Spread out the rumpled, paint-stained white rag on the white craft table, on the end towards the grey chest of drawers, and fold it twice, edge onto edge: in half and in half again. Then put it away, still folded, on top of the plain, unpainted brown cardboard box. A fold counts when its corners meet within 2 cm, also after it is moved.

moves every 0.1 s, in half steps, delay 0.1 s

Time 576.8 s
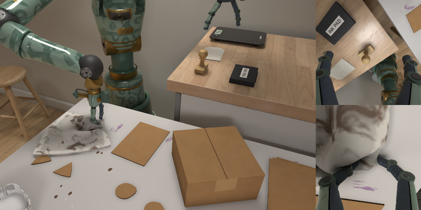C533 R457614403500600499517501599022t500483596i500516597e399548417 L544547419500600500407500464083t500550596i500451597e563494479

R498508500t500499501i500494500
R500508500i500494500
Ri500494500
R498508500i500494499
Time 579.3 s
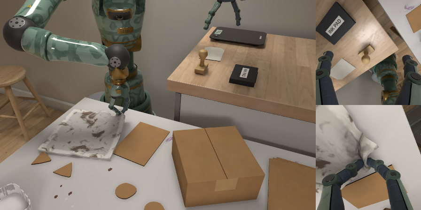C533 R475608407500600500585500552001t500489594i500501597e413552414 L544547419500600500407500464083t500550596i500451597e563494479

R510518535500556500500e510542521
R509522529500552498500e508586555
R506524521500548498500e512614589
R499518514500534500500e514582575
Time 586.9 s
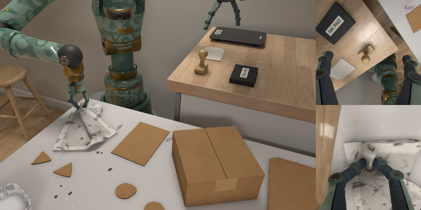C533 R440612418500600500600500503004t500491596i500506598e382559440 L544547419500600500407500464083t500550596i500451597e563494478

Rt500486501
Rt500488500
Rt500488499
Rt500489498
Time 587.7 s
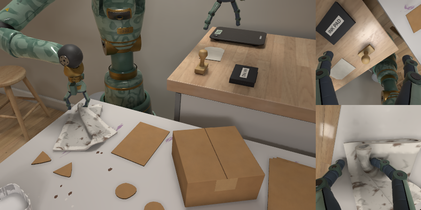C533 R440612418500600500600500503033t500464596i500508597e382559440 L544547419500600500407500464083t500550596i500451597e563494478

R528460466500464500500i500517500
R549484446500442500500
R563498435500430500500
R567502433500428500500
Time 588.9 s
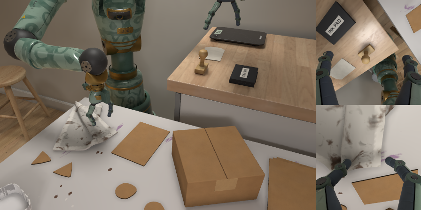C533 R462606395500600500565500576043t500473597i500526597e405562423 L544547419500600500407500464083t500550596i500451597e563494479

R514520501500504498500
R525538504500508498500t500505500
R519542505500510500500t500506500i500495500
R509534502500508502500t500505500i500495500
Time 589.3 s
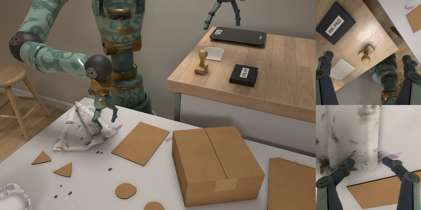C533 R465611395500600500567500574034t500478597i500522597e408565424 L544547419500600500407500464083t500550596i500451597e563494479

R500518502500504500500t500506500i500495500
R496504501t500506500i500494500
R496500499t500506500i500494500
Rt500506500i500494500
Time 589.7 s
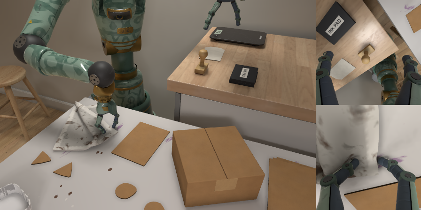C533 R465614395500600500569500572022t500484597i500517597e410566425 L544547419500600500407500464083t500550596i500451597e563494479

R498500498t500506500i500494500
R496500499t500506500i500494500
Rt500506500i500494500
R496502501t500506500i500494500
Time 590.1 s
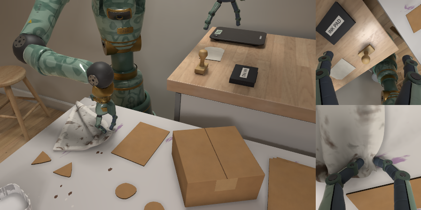C533 R465614394500600500569500572010t500490597i500511597e410566424 L544547419500600500407500464083t500550596i500451597e563494479

R496502499t500506499i500493499
R496500499t500506500i500492499
R496502501t500500499i500492499
R496502501i500491498
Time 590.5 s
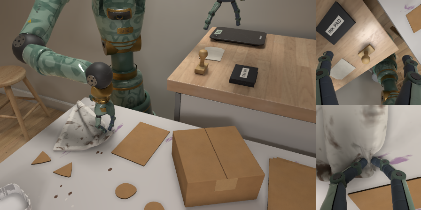C533 R464614393500600500569500572004t500494597i500509599e409566424 L544547419500600500407500464083t500550596i500451597e563494479

R496502501t500501499i500493498
Rt500509497i500486493
Rt500515493i500478486
Rt500519490i500473481
R496496501500502500500
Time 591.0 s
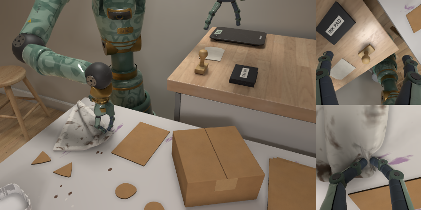C533 R464614393500600500569500572002t500494596i500507598e409566424 L544547419500600500407500464083t500550596i500451597e563494479

R485474497500514500500
R472450491500526500500
R463438486500536500500
R454440482500544500500
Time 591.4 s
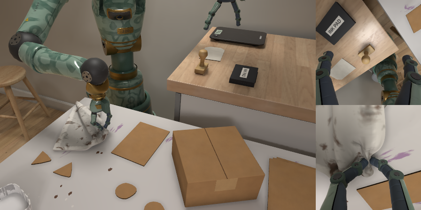C533 R461609392500600500576500565001t500495596i500507598e407564424 L544547419500600500407500464083t500550596i500451597e563494479

R445456478500554500500
R440476474500560500500
R438504475500562500500
R443526476500558500500e477496510
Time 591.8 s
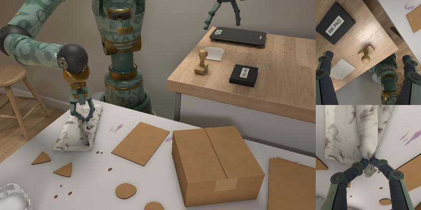C533 R451600387500600500595500532000t500495596i500506598e400560425 L544547419500600500407500464083t500550596i500451597e563494479

R454534482500540500500
R467536488500518500500
R476536492500508500500
R480534493500506500500
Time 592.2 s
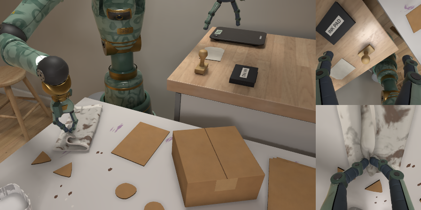C533 R441607382500600500600500503000t500495596i500506598e396560427 L544547419500600500407500464083t500550596i500451597e563494479

R487522496
hold
hold
hold
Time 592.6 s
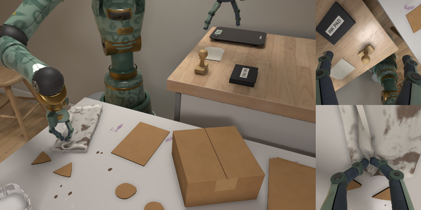C533 R438612381500600500600500500000t500495596i500506598e396561428 L544547419500600500407500464083t500550596i500451597e563494479

Rt500495499i500500498
Rt500489501i500501498
Rt500487503
Rt500485503
Rt500486501
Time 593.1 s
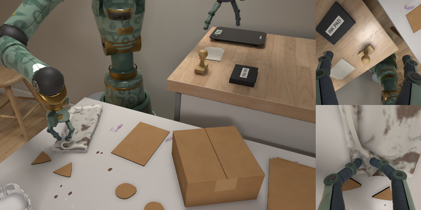C533 R438612381500600500600500500011t500485598i500507596e396561428 L544547419500600500407500464083t500550596i500451597e563494479

Rt500489500
Rt500489499
Rt500489498
hold
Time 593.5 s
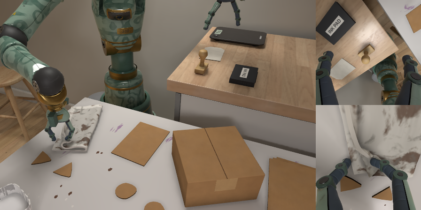C533 R438612381500600500600500500026t500470598i500507596e396561428 L544547419500600500407500464083t500550596i500451597e563494479

hold
R500472500498498500500t500506499i500521500
R500448498500492500500
R500458498502470500500t500506500i500519500
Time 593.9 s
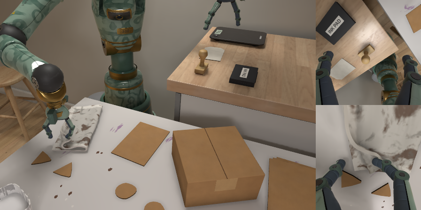C533 R438608381500600500600500501036t500467596i500514597e395560428 L544547419500600500407500464083t500550596i500451597e563494479

R502482498502444498500
R504494497502432498500
R504496497502430498500
R504496497502430498500
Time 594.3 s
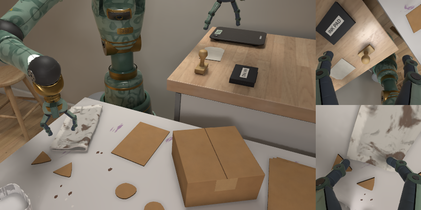C533 R438604380501600502592498540046t500471597i500528597e395557426 L544547419500600500407500464083t500550596i500451597e563494479

R506496497502430498500
R506498497502430498500
R508498497502430498500
R508498497502430498500
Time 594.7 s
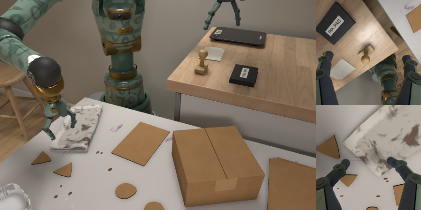C533 R440604379501600504560496580046t500471597i500528597e396556424 L544547419500600500407500464083t500550596i500451597e563494479

R507496495502430498500
R508498497504430497500
R506498497502434498500
R502498498500458500500
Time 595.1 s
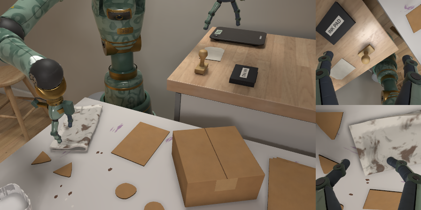C533 R441604378501600507513493599046t500471597i500528597e398554422 L544547419500600500407500464083t500550596i500451597e563494479

R500498502500484500500
R500498502
hold
R500502502t500505500i500495500
R501524504
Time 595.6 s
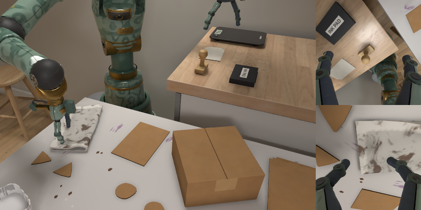C533 R441604377500600507500493600046t500471597i500528597e399554421 L544547419500600500407500464083t500550596i500451597e563494479

R501544504t500505500i500495500
R499548504t500505500i500495500
R498538502t500505500i500495500
R499520504t500505500i500495500
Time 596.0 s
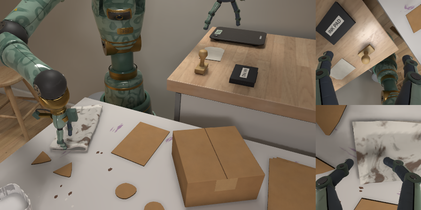C533 R441612377500600507500493600036t500476597i500523597e400557422 L544547419500600500407500464083t500550596i500451597e563494479

R501506504t500505500i500495500
R499500506t500505500i500495500
Rt500505500i500495500
R499500504t500505500i500495500
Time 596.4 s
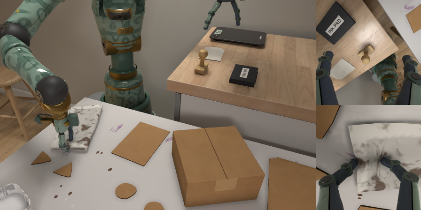C533 R442614378500600507500493600026t500482597i500520597e401558422 L544547419500600500407500464083t500550596i500451597e563494479

R499500506t500505500i500495500
Rt500505500
R499500506t500506500i500495500
Rt500506500
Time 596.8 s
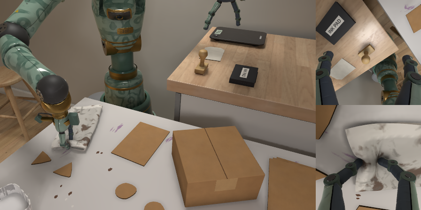C533 R441614379500600507500493600018t500488597i500517597e400558422 L544547419500600500407500464083t500550596i500451597e563494479

R499500506t500506500i500495500
R499500506t500506499
R499500506t500506499i500495500
R499500506t500507499i500495500
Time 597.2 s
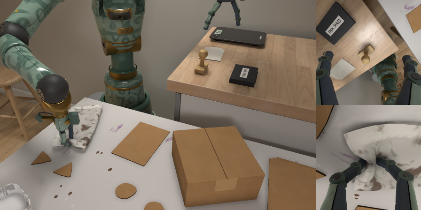C533 R441614379500600507500493600010t500493597i500514597e400558423 L544547419500600500407500464083t500550596i500451597e563494479

R499500506i500499500
Rt500505498i500495499
Rt500511494i500485494
Rt500516490i500476489
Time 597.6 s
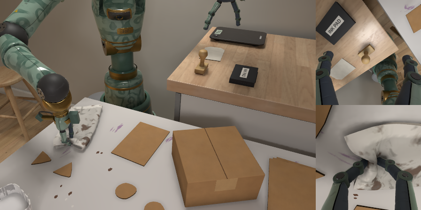C533 R442614380500600507500493600006t500496597i500514597e399558423 L544547419500600500407500464083t500550596i500451597e563494479

Rt500518488i500474486
Rt500517489
hold
R501482514496500501500
R499454529492500499500
R499438541490500500500
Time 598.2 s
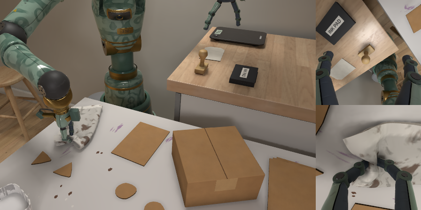C533 R442612382500600505500495600004t500497596i500512596e398557423 L544547419500600500407500464083t500550596i500451597e563494479

R501434551492500499500
R501444563
R502460577498500500500
R501488583
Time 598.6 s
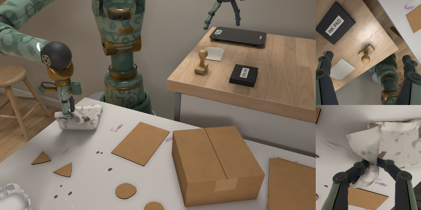C533 R442599393500600500500500600004t500497596i500512596e389552426 L544547419500600500407500464083t500550596i500451597e563494479

R503520583
R502536567
R500536547
R500534535
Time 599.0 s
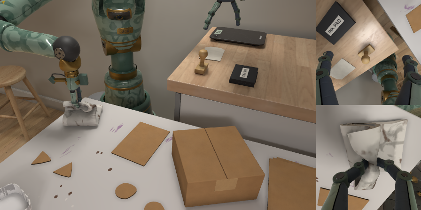C533 R442604408500600500500500600004t500497596i500512596e384552431 L544547419500600500407500464083t500550596i500451597e563494479

R501536530
R500526520
R500510510
hold
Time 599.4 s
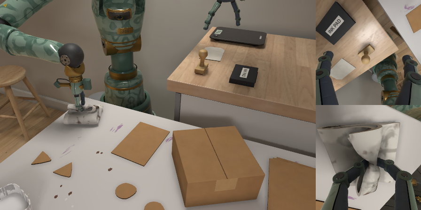C533 R442610413500600500500500600004t500497596i500512596e384555434 L544547419500600500407500464083t500550596i500451597e563494478

hold
Rt500512493i500481491
Rt500497500i500510500
Ri500523502
Ri500523501
Ri500521500
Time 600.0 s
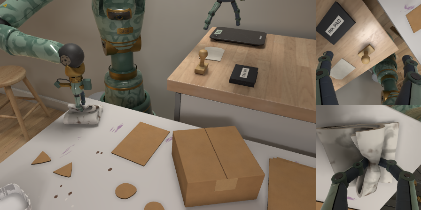C533 R442610413500600500500500600012t500496596i500519597e384555434 L544547419500600500407500464083t500550596i500451597e563494479

Ri500514498
Ri500509499
hold
hold
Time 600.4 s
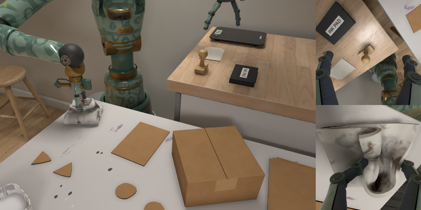C533 R442610413500600500500500600035t500495596i500540597e384555434 L544547419500600500407500464083t500550596i500451597e563494479

hold
hold
R499476504t500478501i500490500
R500456512496500501500t500472500
R500456535480500502500i500492500
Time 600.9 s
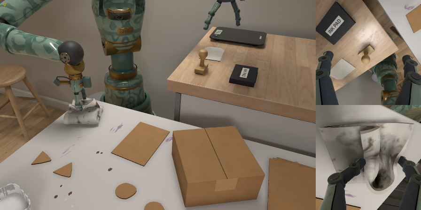C533 R442607414500600500500500600042t500485598i500539597e383554434 L544547419500600500407500464083t500550596i500451597e563494479

R499468551465500500500
R499482539473500499500
R501492516
hold
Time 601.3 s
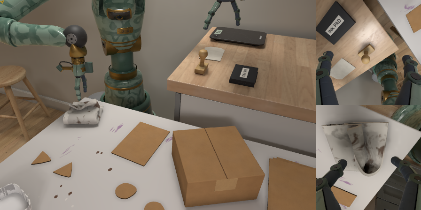C533 R442601421500598482500518598056t500467596i500534597e380552436 L543547419500600500407500464083t500550596i500451597e563494479

hold
R499512484516500501500
R499526472531500500500
R500532480530500499500
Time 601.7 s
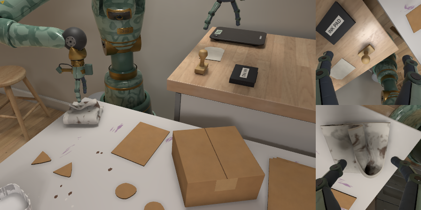C533 R442603419499600490500510600056t500467596i500534597e381552435 L544547419500600500407500464083t500550596i500451597e563494478

R500532500524500500500
R499520518514500499500
R500506531
R500496535
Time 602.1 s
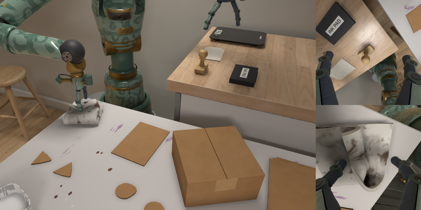C533 R442608420500600505500495600056t500467596i500534597e383554434 L544547419500600500407500464083t500550596i500451597e563494479

R500492535
R500494533
R500500535
R500498533498500500500
